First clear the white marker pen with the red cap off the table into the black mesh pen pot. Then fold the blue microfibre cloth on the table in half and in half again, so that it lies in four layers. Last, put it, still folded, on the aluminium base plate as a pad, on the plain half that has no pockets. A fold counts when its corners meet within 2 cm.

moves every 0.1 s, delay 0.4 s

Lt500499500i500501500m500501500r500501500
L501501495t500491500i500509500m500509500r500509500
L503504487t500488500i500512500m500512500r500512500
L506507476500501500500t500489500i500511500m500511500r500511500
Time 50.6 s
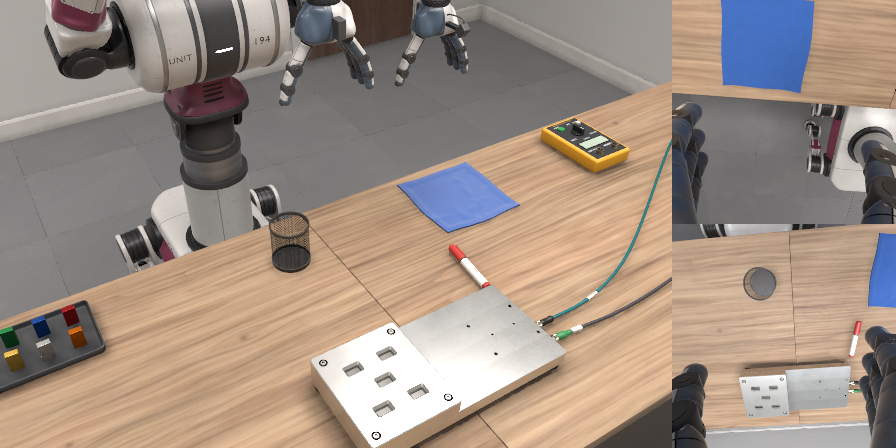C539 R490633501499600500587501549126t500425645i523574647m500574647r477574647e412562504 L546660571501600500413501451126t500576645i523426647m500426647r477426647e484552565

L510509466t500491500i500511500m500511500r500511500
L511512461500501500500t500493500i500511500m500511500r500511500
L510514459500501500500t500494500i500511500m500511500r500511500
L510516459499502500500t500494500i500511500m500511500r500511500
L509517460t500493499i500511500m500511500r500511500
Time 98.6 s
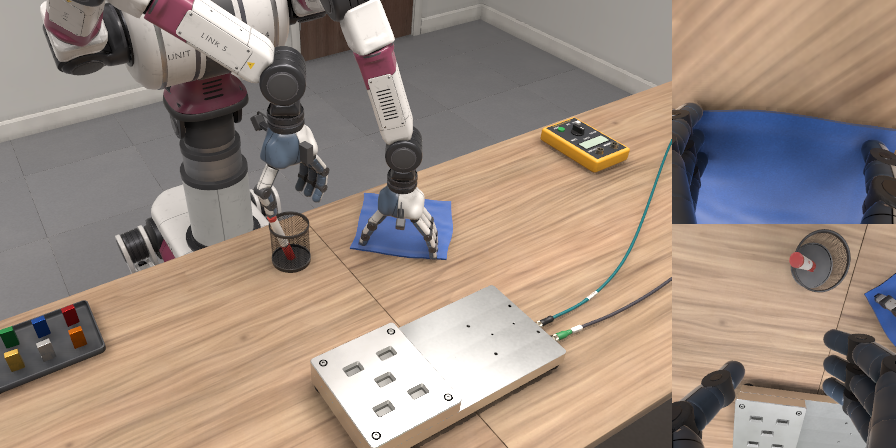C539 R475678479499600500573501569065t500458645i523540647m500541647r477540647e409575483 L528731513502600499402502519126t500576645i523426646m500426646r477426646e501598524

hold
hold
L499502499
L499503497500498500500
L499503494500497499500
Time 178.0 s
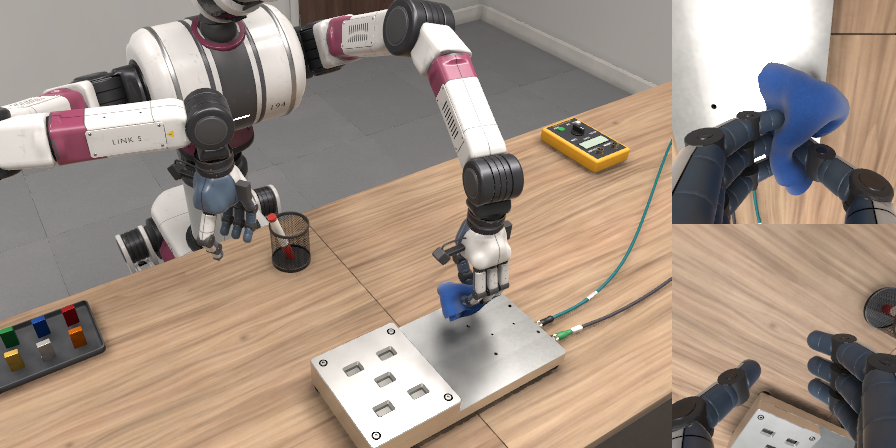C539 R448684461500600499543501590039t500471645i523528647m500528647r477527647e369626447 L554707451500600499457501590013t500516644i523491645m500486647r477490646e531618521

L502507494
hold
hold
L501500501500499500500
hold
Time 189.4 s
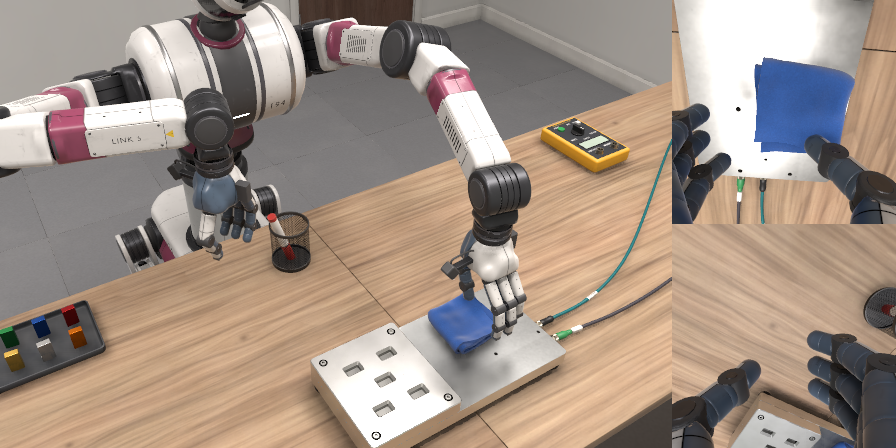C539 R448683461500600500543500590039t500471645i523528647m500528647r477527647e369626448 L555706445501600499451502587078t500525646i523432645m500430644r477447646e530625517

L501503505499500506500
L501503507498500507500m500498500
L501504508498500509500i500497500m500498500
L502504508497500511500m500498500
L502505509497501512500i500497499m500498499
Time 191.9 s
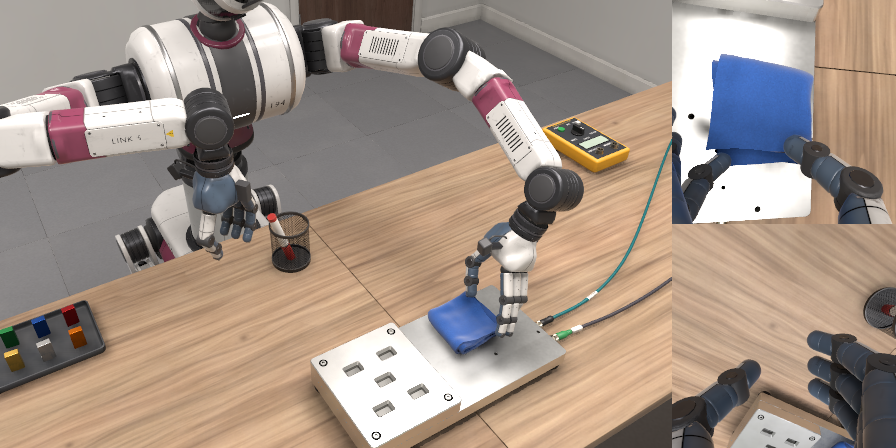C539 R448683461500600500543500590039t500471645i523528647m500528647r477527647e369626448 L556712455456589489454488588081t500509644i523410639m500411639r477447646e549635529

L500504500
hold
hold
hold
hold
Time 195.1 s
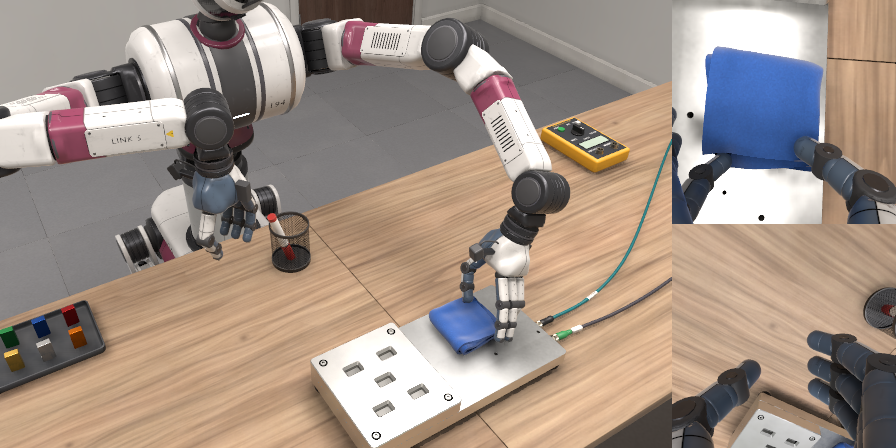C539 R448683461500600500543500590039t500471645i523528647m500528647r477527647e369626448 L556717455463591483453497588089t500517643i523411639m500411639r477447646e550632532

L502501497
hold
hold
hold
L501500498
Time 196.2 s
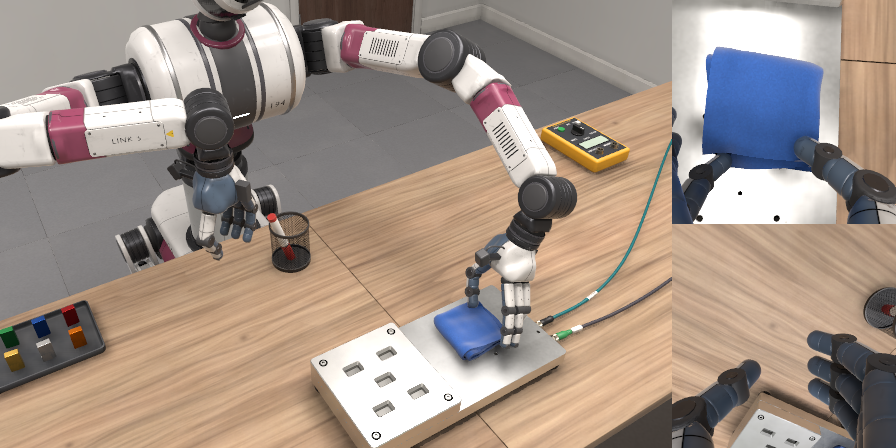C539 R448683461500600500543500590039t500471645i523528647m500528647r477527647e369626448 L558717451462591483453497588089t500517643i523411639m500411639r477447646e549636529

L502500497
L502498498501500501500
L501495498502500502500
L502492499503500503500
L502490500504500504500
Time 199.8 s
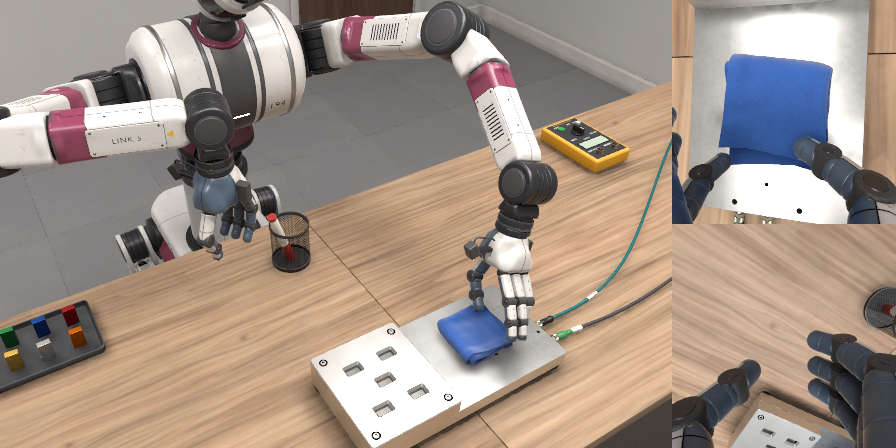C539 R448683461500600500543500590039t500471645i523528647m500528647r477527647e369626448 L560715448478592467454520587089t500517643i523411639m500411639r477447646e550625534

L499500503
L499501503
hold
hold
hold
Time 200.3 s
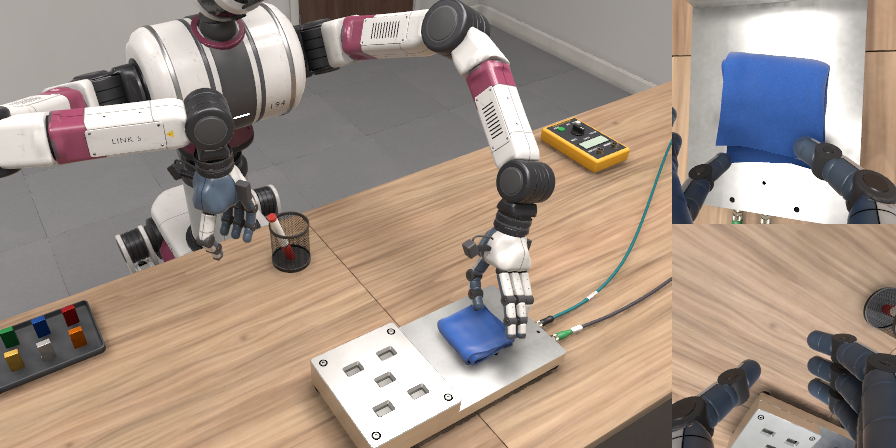C539 R448683461500600500543500590039t500471645i523528647m500528647r477527647e369626448 L559715449478592466455521587089t500517643i523411639m500411639r477447646e550624535

L501500500502500502500
L502501500506500506500
L503503500509500508500
L502503500509500508500
L501503500506500507500
L501503499504500505500
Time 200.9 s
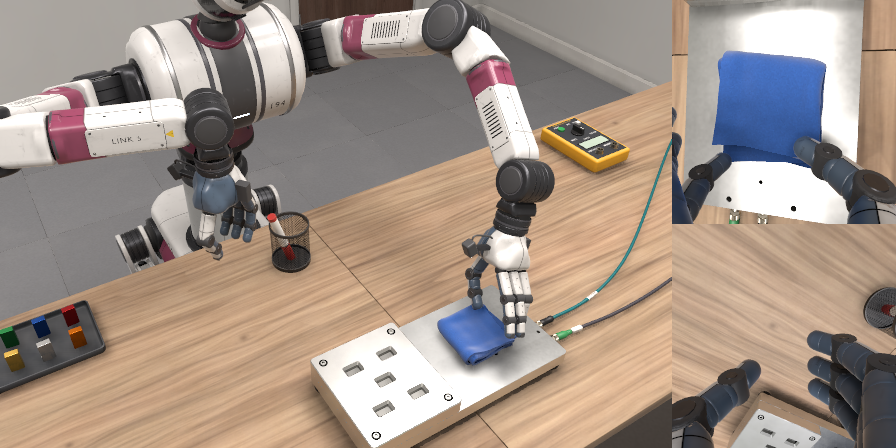C539 R448683461500600500543500590039t500471645i523528647m500528647r477527647e369626448 L559715450477592467454519587089t500517643i523411639m500411639r477447646e550624535

L501503499503500503500
L500503499503500502500
L500502499
hold
hold
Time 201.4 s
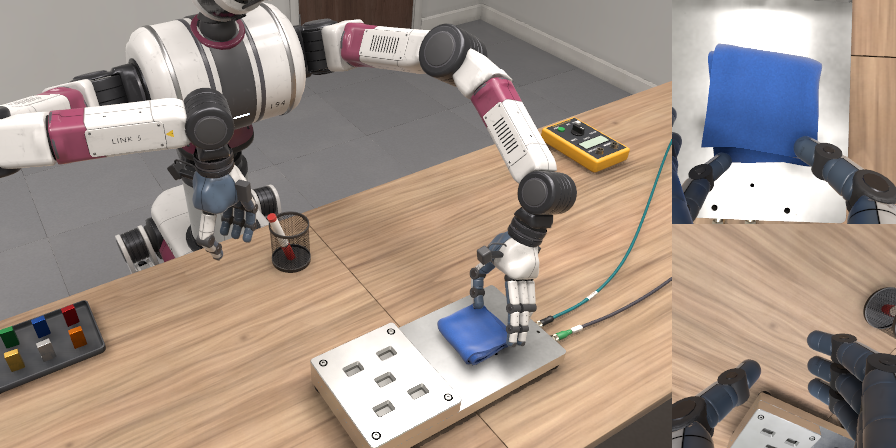C539 R448683461500600499543501590039t500471645i523528647m500528647r477527647e369626448 L560716450465592479453502588089t500517643i523411639m500411639r477447646e549634529

hold
L500501500
L500502500
L500502500
L500502499
hold
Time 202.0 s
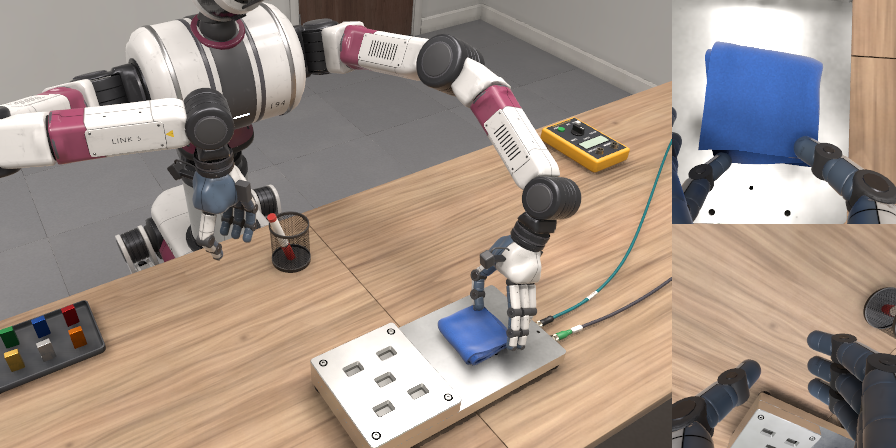C539 R448683461500600500543500590039t500471645i523528647m500528647r477527647e369626448 L560717450464591482453499588089t500517643i523411639m500411639r477447646e548637528

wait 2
Lt500509500
L500501500
Lt500509500
Lt500507500
hold
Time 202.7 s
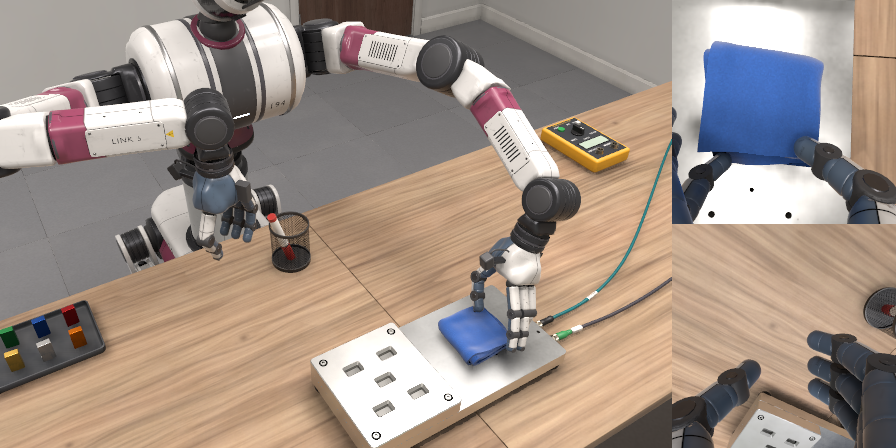C539 R448683461500600500543500590039t500471645i523528647m500528647r477527647e369626448 L560718450464591482453499588089t500517643i523411639m500411639r477447646e548638527

hold
hold
hold
hold
L500499499502500503500
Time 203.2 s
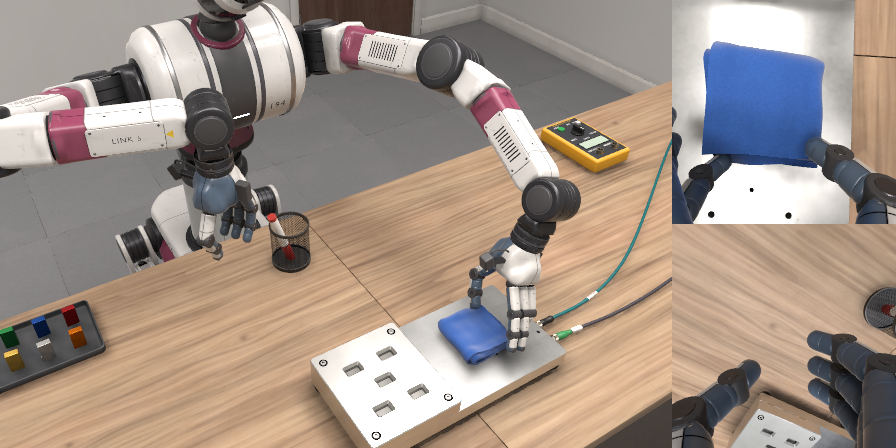C539 R448683461500600500543500590039t500471645i523528647m500528647r477527647e369626448 L560718450464591482453499588099t500527642i523411639m500411639r477447646e548638527

L501498499504500505500
L502497498505500505500
L501497499505500505500
L500497499505500504500
L499498499504500503500
L499499500
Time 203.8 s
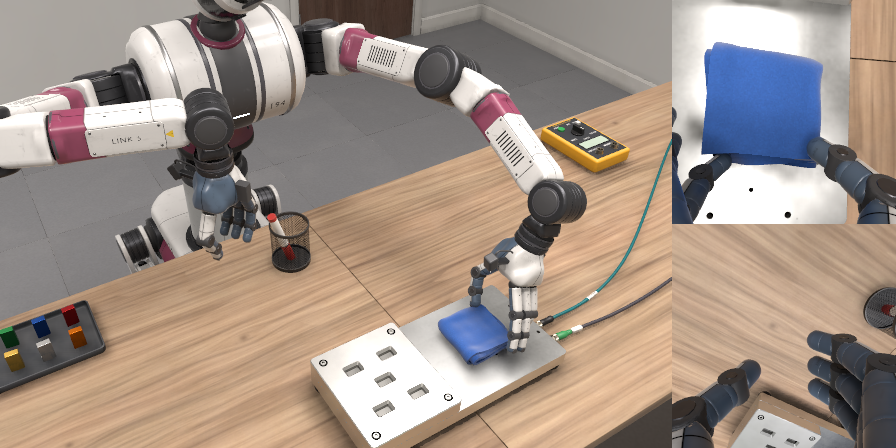C539 R448684461500600500543500590039t500471645i523528647m500528647r477527647e369626448 L561717450460590485453494588100t500528642i523411639m500411639r477447646e547641526

hold
hold
hold
hold
hold
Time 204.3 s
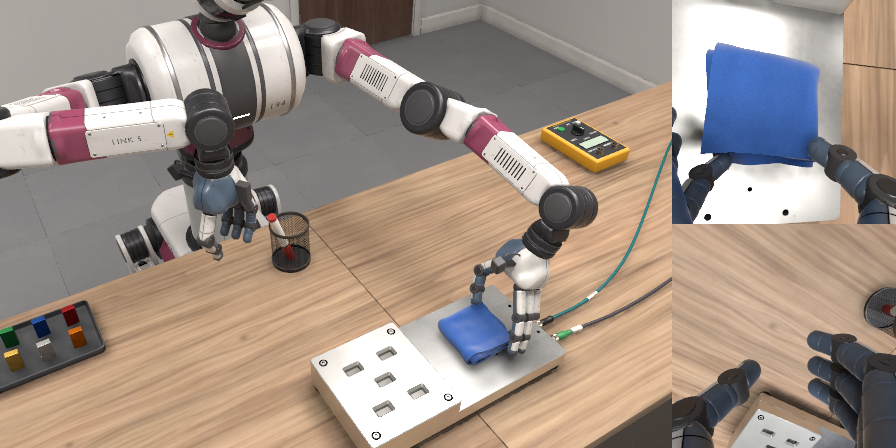C539 R448684461500600500543500590039t500471645i523528647m500528647r477527647e369626448 L561716449456589490453486587100t500528642i523411639m500411639r477447646e541656519

hold
Lt500492501
hold
Lt500492501
Lt500491500
Lt500490499
Lt500489498
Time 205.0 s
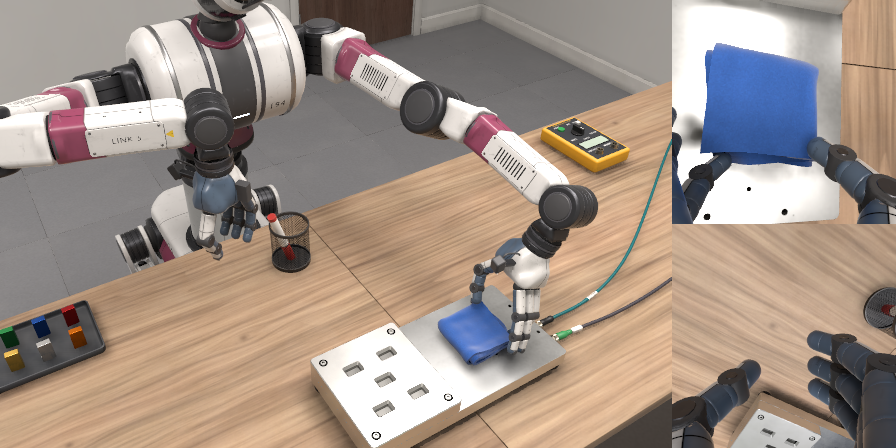C539 R448683461500600500543500590039t500471645i523528647m500528647r477527647e369626448 L561716449456589490453486587099t500528643i523411639m500411639r477447646e541656519

hold
hold
Lt500497500
hold
hold
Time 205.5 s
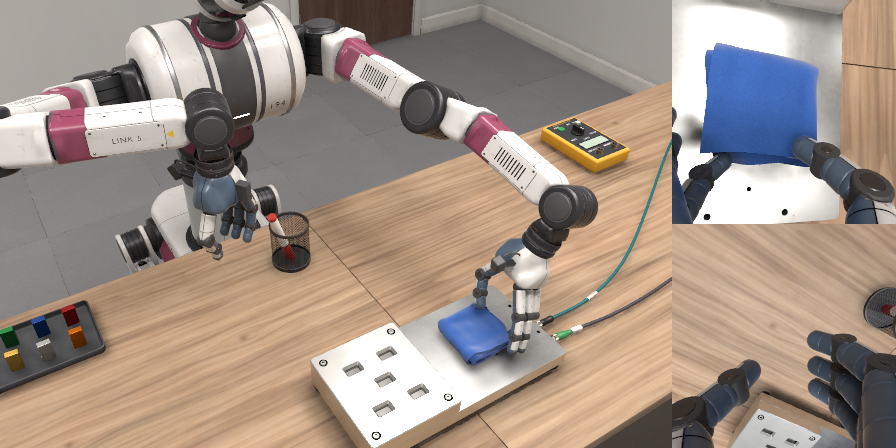C539 R448683461500600500543500590039t500471645i523528647m500528647r477527647e369626448 L561716449456589490453486587086t500514643i523411639m500411639r477447646e541656519

L501502499497500497500
L499504501494500495500
L498503503494500494500t500501500
L497504503495500495500
L498504501495500495500
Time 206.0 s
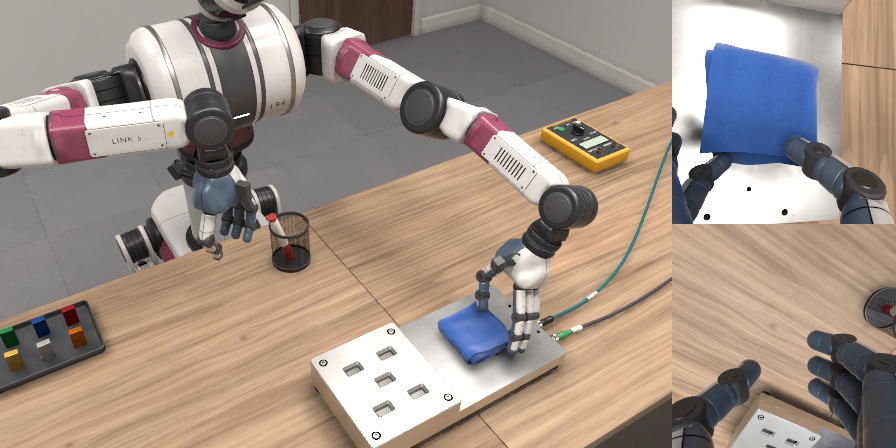C539 R448684461500600500543500590039t500471645i523528647m500528647r477527647e369626448 L561716449456589490453487587081t500509642i523411639m500411639r477447646e541656519

L499503501495500496500
hold
L500501500499500499500
hold
hold
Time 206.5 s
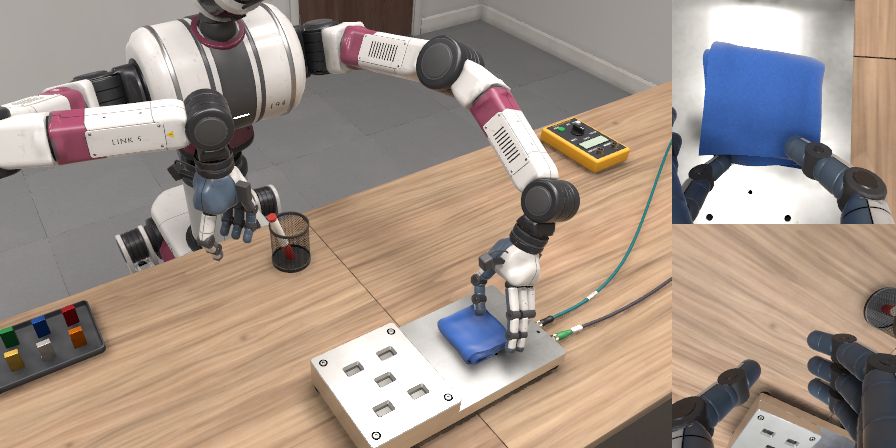C539 R448684461500600500543500590039t500471645i523528647m500528647r477527647e369626448 L560718450464591482453499588081t500509642i523411639m500411639r477447646e548638527

hold
Lt500508500
hold
Lt500509501
Lt500510501
Lt500511501
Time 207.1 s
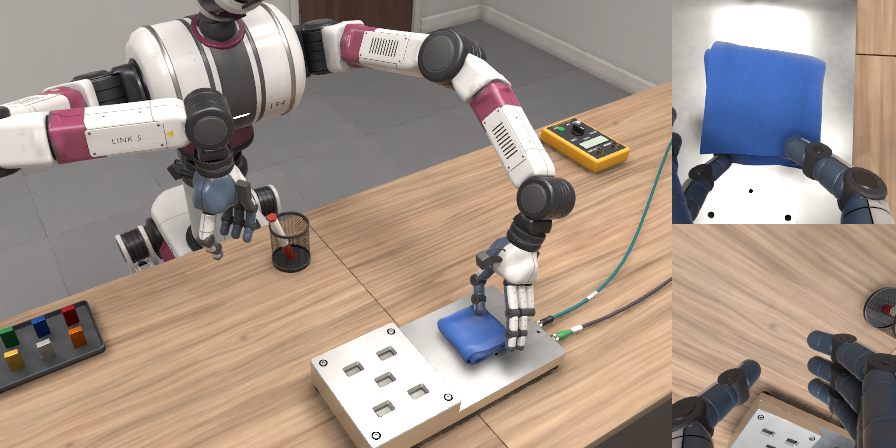C539 R448683461500600500543500590039t500471645i523528647m500528647r477527647e369626448 L560718450466592479453503588081t500509642i523411639m500411639r477447646e549635529

Lt500511501
Lt500508501
hold
hold
Lt500501500
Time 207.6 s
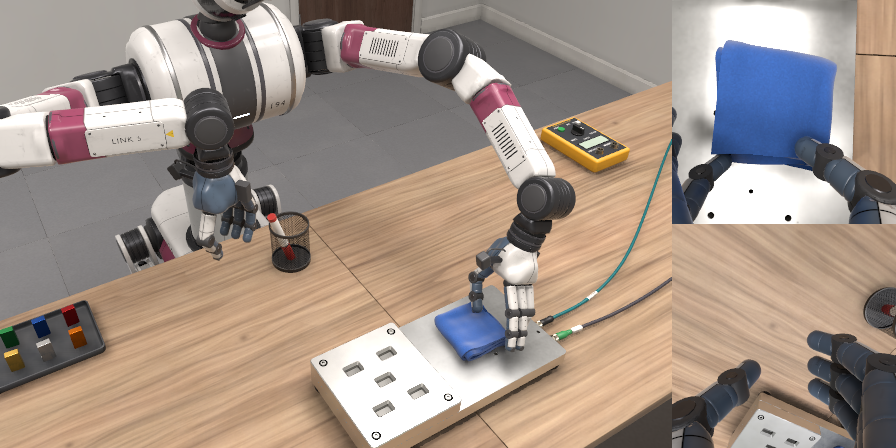C539 R448683461500600500543500590039t500471645i523528647m500528647r477527647e369626448 L560718450466592479453503588090t500518642i523411639m500411639r477447646e549635529

hold
Lr500495500
Lr500498501
hold
Lr500499501
Lr500498501
Lr500497500
Lr500497500
Lr500497500
Lr500497500
Lr500497500
Lr500497500
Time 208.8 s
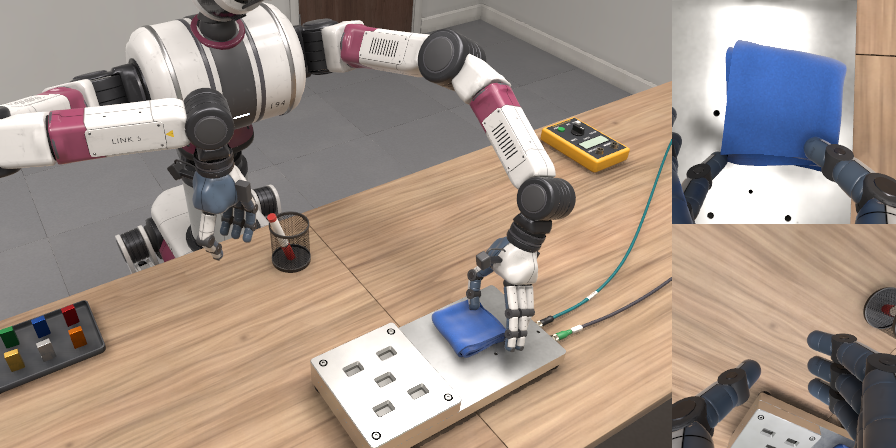C539 R448683461500600500543500590039t500471645i523528647m500528647r477527647e369626448 L560718450466592479453502588098t500526642i523411639m500411639r477442648e549635529

Lr500497500
Lr500497500
Lr500497500
L500500500r500497500
L500498500r500497500
L500497500r500497500
L500496500r500497500
L500495500r500497500
L500494500r500496499
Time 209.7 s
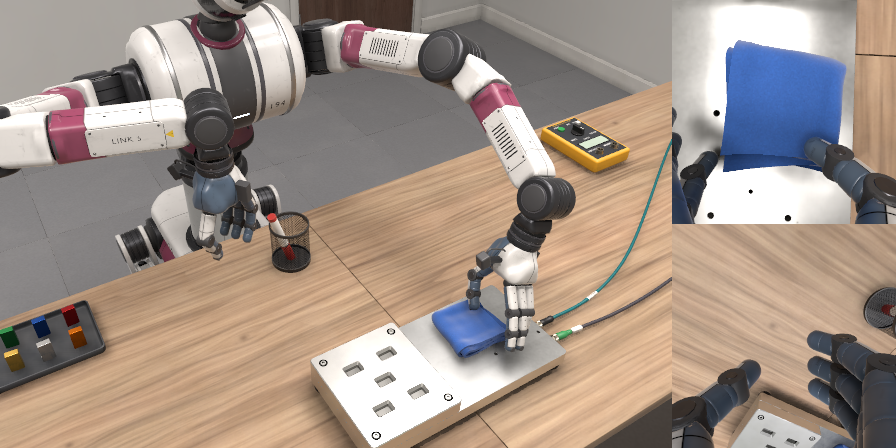C539 R448683461500600500543500590039t500471645i523528647m500528647r477527647e369626448 L560718450466592479453502588098t500526642i523411639m500411639r477434648e549635529

L500492500t500500499r500496499
L500490500r500496499
L500489500r500496499
L499488500t500499500r500497499
L499490500
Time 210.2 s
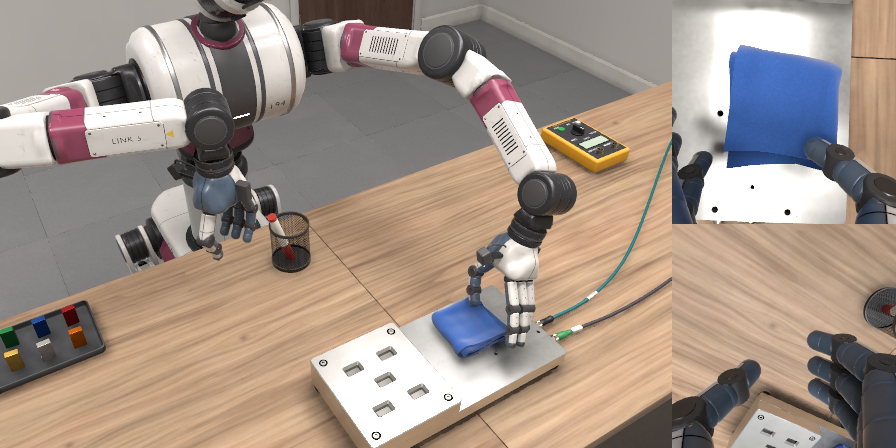C539 R448683461500600500543500590039t500471645i523528647m500528647r477527647e369626448 L560716450466592479453503588098t500526642i523411639m500411639r477429647e549634529

L500494500
hold
hold
hold
L498495502502500498500t500519504i500519508m500519508r500505501
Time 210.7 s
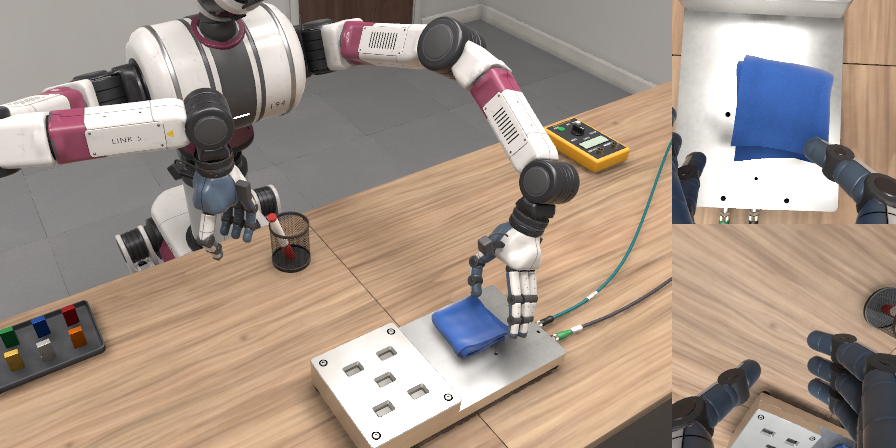C539 R448683461500600500543500590039t500471645i523528647m500528647r477527647e369626448 L560710450466592479453503588097t500525642i523411639m500411639r477424646e548630530

L497489506503500496500t500535503i500527508m500527508r500514501
L495482509505500494500
L494479512506500493500i500516502m500516502r500511500
L492478515507499491500t500508500i500499501m500499501r500497500
L492479517508499490500t500496500i500499501m500500501r500498501
L490480519506500490500t500504500i500500499m500501500r500500499
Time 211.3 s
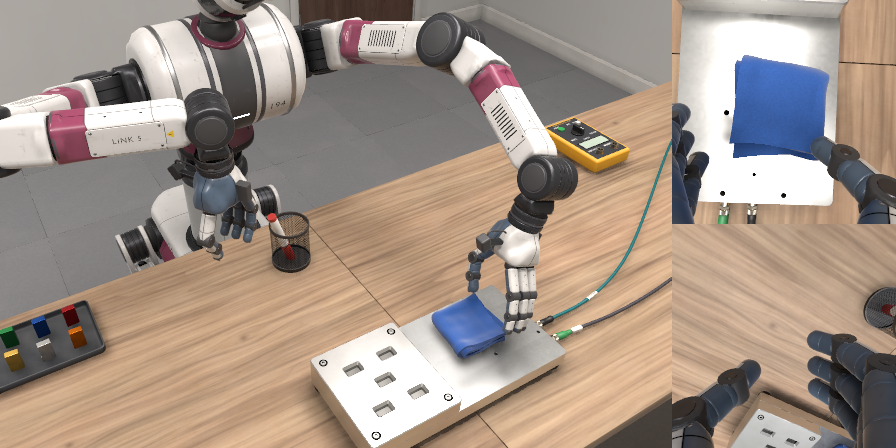C539 R448684461500600500543500590039t500471645i523528647m500528647r477527647e369626448 L559708451468593481453502588095t500538645i523425645m500425645r477430647e547627530

L489483520504500491500t500498501i500507500m500507500r500507500e486468513
Re500500500 L488485523503500491500t500493502i500509501m500509501r500510501
L487487525503500491500t500502500i500502500m500501500r500501500
L486492524503500492500t500501500m500499500r500501500
L487490520502500493500t500496500i500502500m500502500r500502500
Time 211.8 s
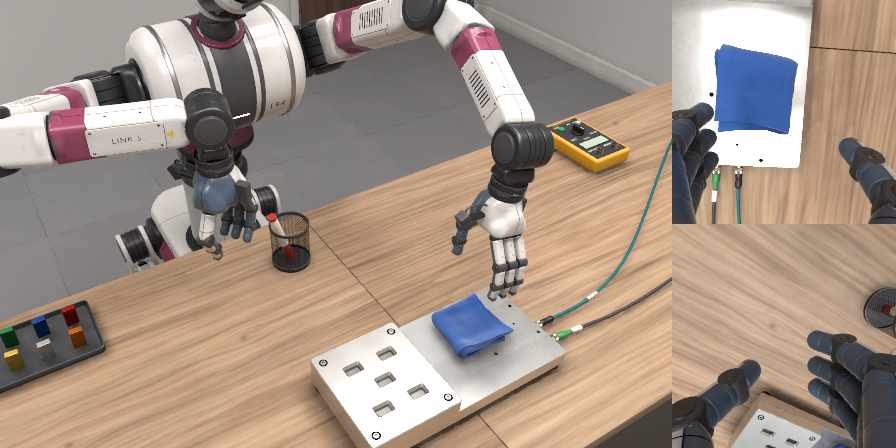C539 R448684461500600500543500590039t500471645i523528647m500528647r477527647e369626448 L556697459484598491452500588102t500556646i523436647m500436647r477436647e540610534

L490492519502500495500t500502499i500500499m500500499r500500499
L493496513502500497500t500494500i500504500m500504500r500504500
L497501506t500506498i500499499m500499499r500498499
hold
L500499501500500500500t500506499
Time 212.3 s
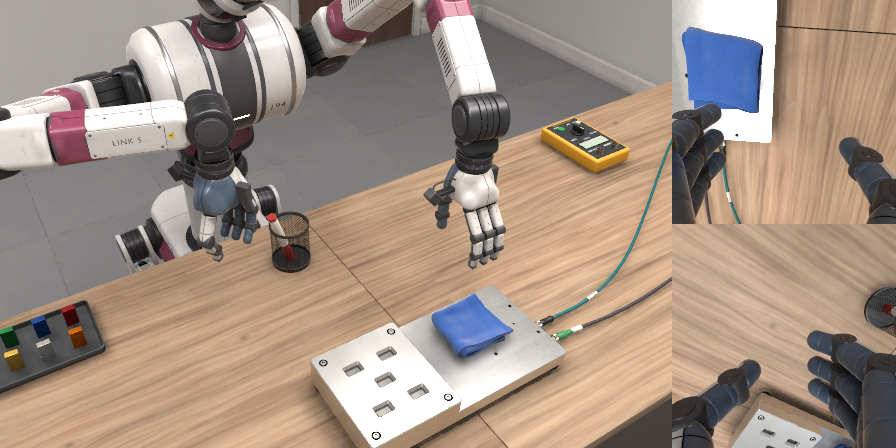C539 R448684461500600500543500590039t500471645i523528647m500528647r477527647e369626447 L549691472500600495452504588098t500556646i523441647m500441647r477442647e531594542

Li500499500
hold
hold
L498502493
L496506486
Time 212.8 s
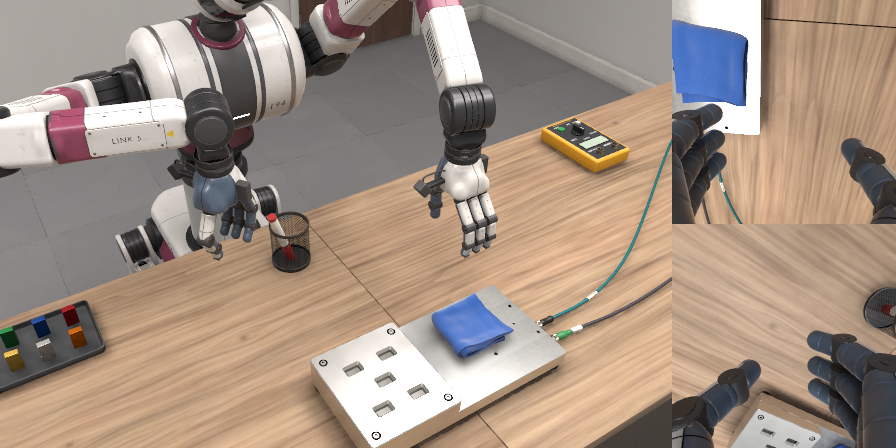C539 R448683461500600500543500590039t500471645i523528647m500528647r477527647e369626448 L548690475503600496452504588099t500559645i523442646m500442647r477442646e529591543

L493510478
L492512473
L491515469
L491519467
L492521467
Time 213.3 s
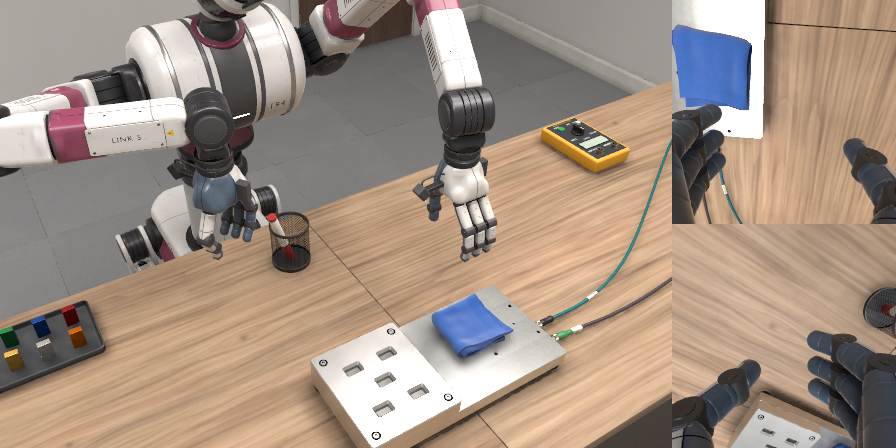C539 R448683461500600499543501590039t500471645i523528647m500528647r477527647e369626448 L547691473502600497452504588101t500560645i523441647m500442646r477442646e528593541

L493522468
L493522469
L493522471
L494521474
L495519477
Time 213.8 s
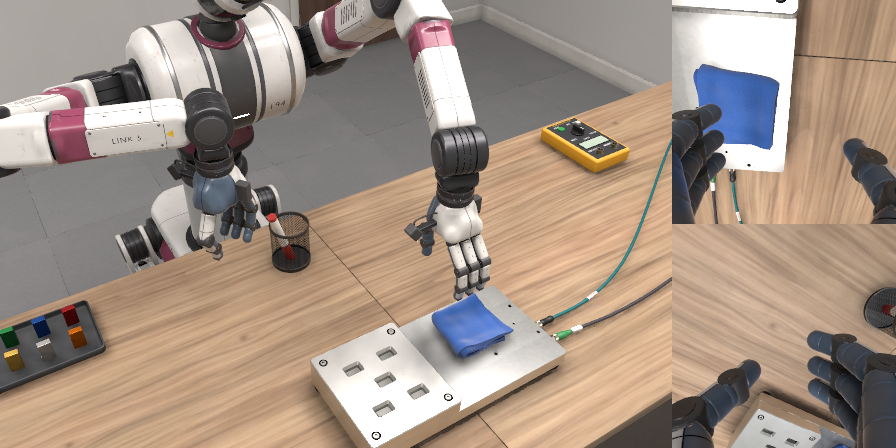C539 R448684461500600499543501590039t500471645i523528647m500528647r477527647e369626448 L542700457502600497452503588101t500560645i523441647m500442646r477442646e525604527

L497515482
L498511488
L499505494
L500502498
hold
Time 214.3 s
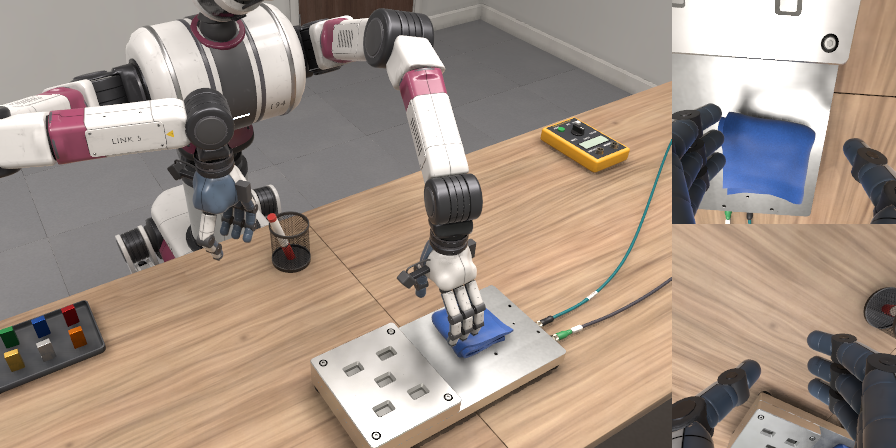C539 R448683461500600499543501590039t500471645i523528647m500528647r477527647e369626448 L539711442502600497452504588101t500560645i523441647m500442646r477442646e522621515

hold
hold
hold
L501502500
L502505500
L502507500
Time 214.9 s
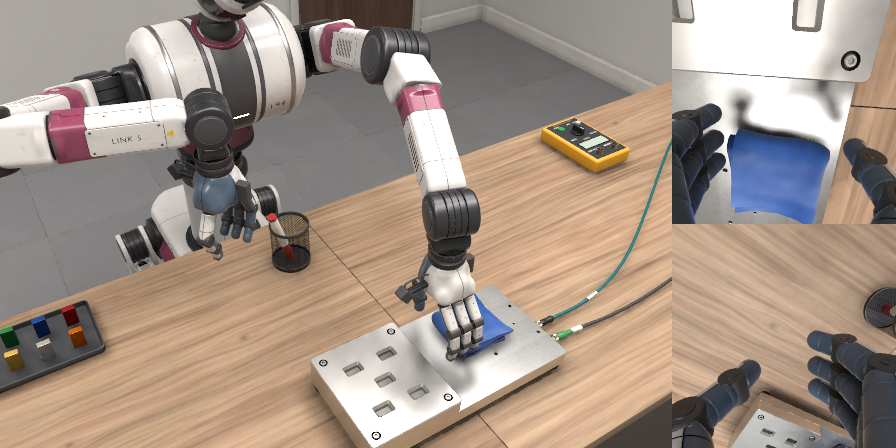C539 R448684461500600500543500590039t500471645i523528647m500528647r477527647e369626448 L538714439502600497452504588101t500560645i523441647m500442646r477442646e521626512

L501506500
L501504501
L500503500
hold
L498501499
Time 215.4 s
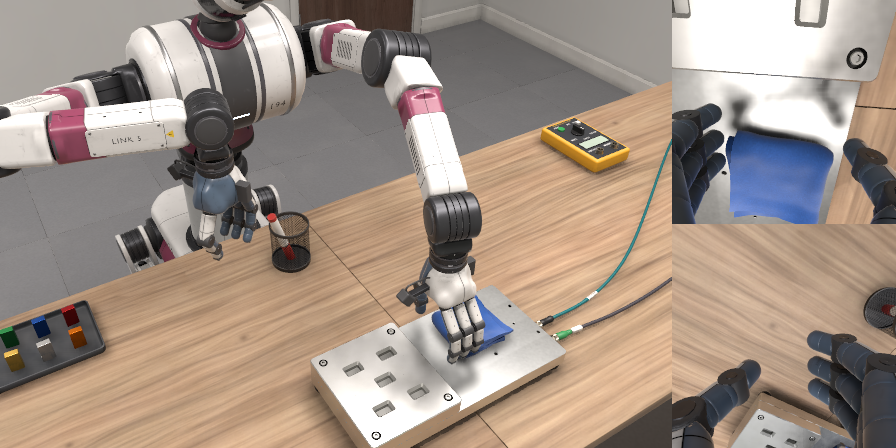C539 R448684461500600500543500590039t500471645i523528647m500528647r477527647e369626448 L539716439502600497452504588101t500560645i523441647m500442646r477442646e521627512

hold
L498499500
L498499500
L498500499
hold
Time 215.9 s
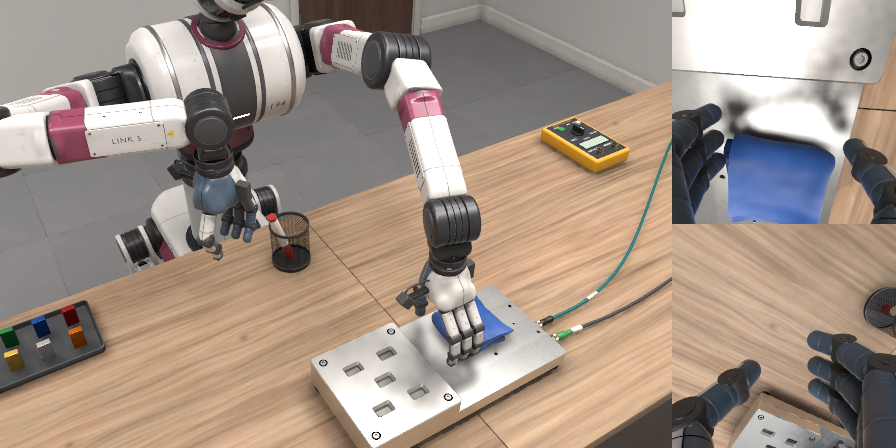C539 R448684461500600500543500590039t500471645i523528647m500528647r477527647e369626448 L539717439502600497452504588101t500560645i523441647m500442646r477442646e521628512

hold
hold
L501499501
L503498501
L504499501
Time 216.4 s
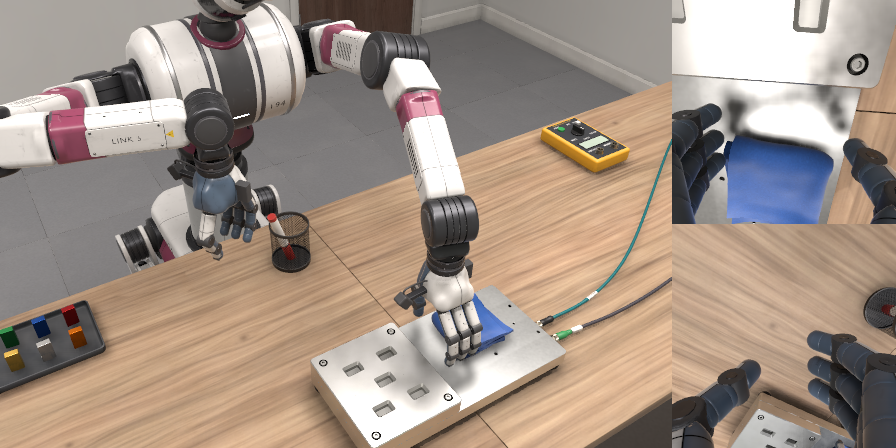C539 R448684461500600500543500590039t500471645i523528647m500528647r477527647e369626448 L538717438502600497452504588101t500560645i523441647m500442646r477442646e521628512

L503501501
L502504501
L500504501
L499503500
L498501499
L497501498
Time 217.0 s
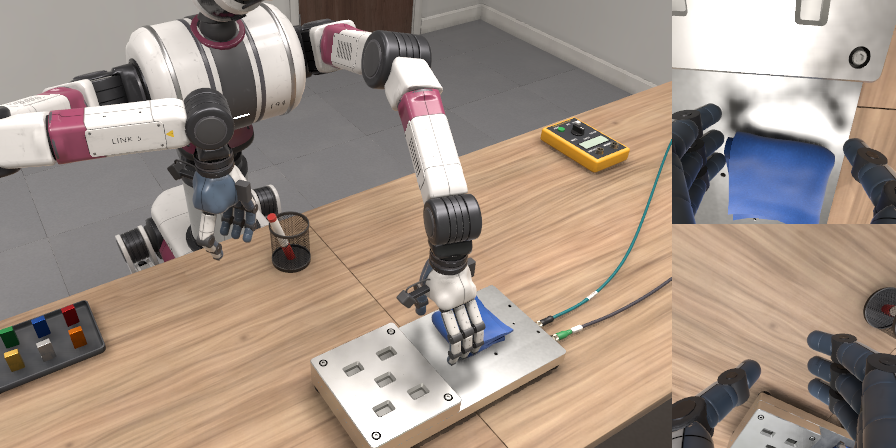C539 R448683461500600500543500590039t500471645i523528647m500528647r477527647e369626448 L539716439502600496452504588101t500560645i523441647m500442646r477442646e521627512

hold
L498500498
hold
L498500499
L499500500
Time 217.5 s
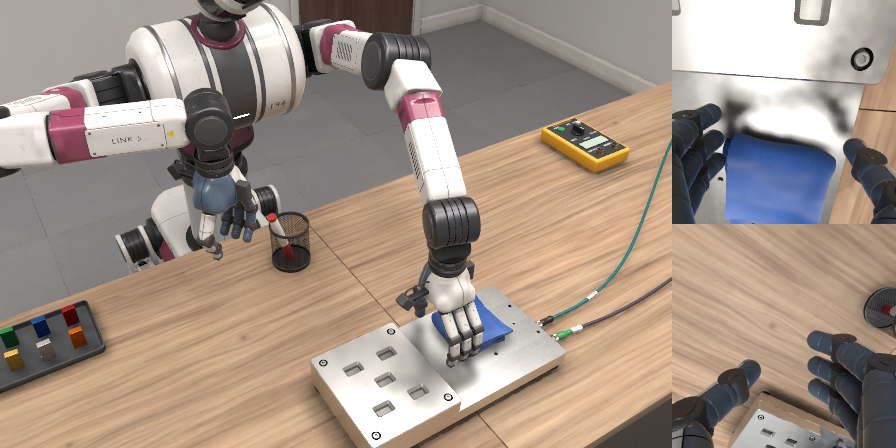C539 R448683461500600500543500590039t500471645i523528647m500528647r477527647e369626448 L539718439503600497452504588101t500560645i523441647m500442646r477442646e521628512

hold
hold
L500501501
L500502501
L500502501
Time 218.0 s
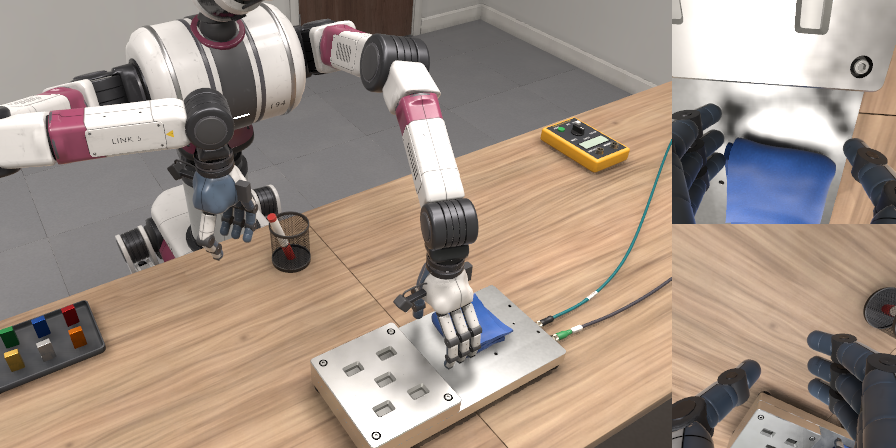C539 R448683461500600500543500590039t500471645i523528647m500528647r477527647e369626448 L538718438502600497452504588101t500560645i523441647m500442646r477442646e520629511

hold
L499500500
hold
L498500499
L498500499
L498500499
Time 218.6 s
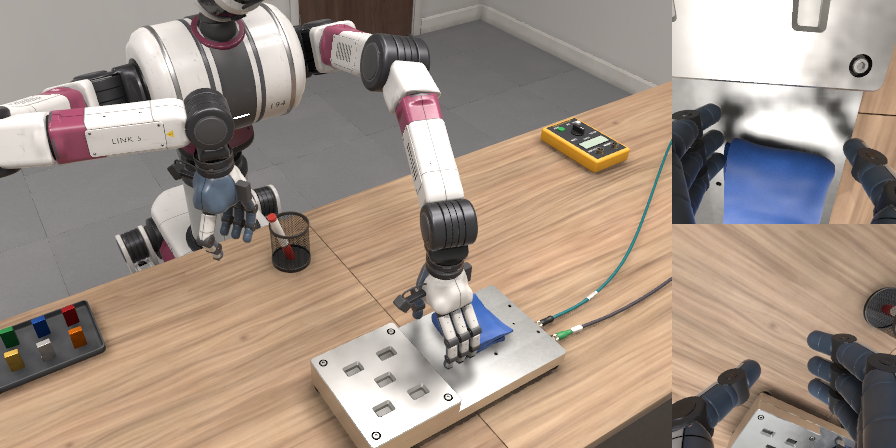C539 R448683461500600500543500590039t500471645i523528647m500528647r477527647e369626448 L538718439502600497452504588101t500560645i523441647m500442646r477442646e521628511

L498500499
hold
hold
hold
L500499500
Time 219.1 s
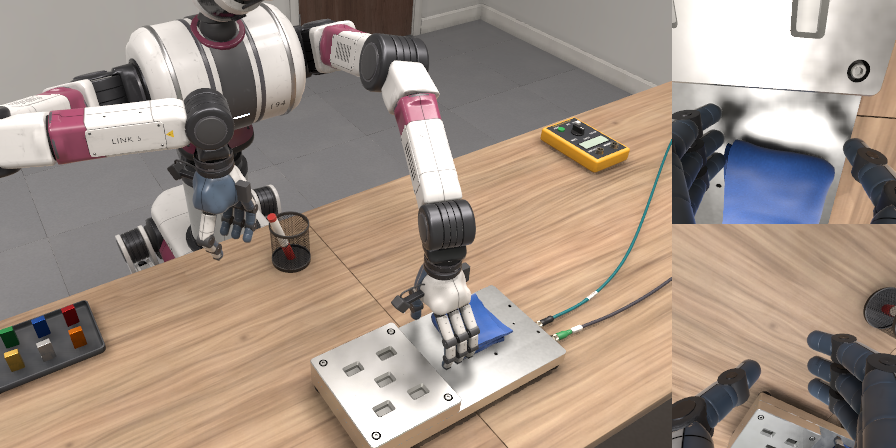C539 R448683461500600500543500590039t500471645i523528647m500528647r477527647e369626448 L537718438503600496452504588101t500560645i523441647m500442646r477442646e520628511

L500497499
L500496499
L500495499
L500493500
L500491500
L500489500
L500488500
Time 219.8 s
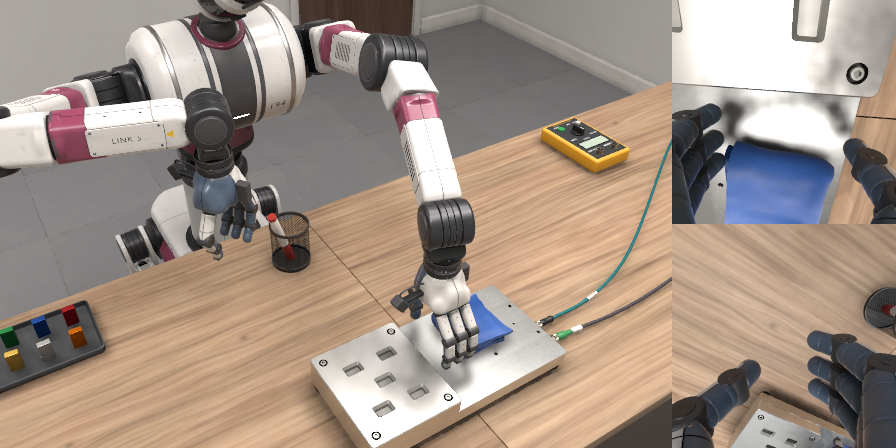C539 R448683461500600500543500590039t500471645i523528647m500528647r477527647e369626448 L537717438502600496452504588101t500560645i523441647m500442646r477442646e520628511

L500492500
L500497501
hold
L500500500
hold
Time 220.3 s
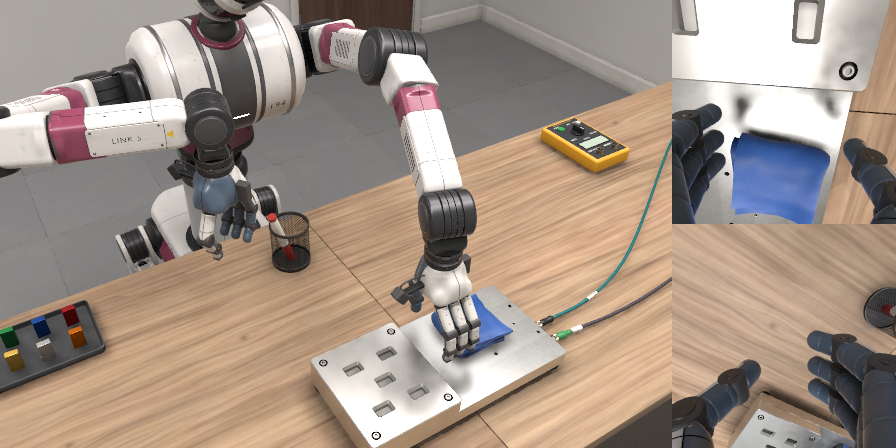C539 R448683461500600500543500590039t500471645i523528647m500528647r477527647e369626448 L537712438503600496452504588101t500560645i523441647m500442646r477442646e519625512

L500496502
L502490506
L503482511
L504475515
L504474520
L504476524
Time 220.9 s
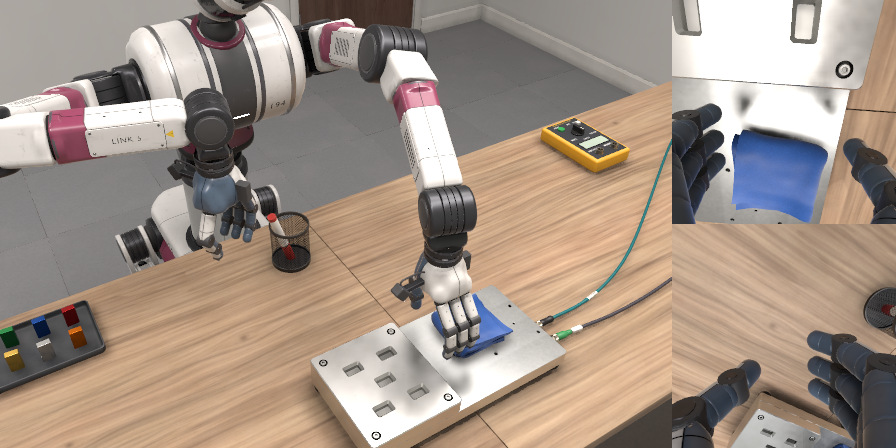C539 R448684461500600500543500590039t500471645i523528647m500528647r477527647e369626448 L537711438503600497452504588101t500560645i523441647m500442646r477442646e519624512

L504478527
L502480529e506471524
L501482531
L501484533
L502487535
